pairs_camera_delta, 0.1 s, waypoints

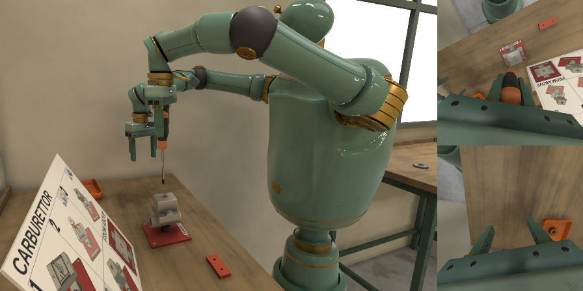R -263 36 1046, -3 97 23, -70 15 -70, 70. L -150 -38 795, -2 97 23, -18 22 -96, 29. Base. Camera 444, 3 -97 -23

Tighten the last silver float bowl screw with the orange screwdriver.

R: position x=+1 y=+0 z=-1 rotation rx=+0.0 ry=-0.2 rz=+0.2 | L: position x=-6 y=+6 z=+15 rotation rx=+0.7 ry=-25.9 rz=-5.8 grip=-29
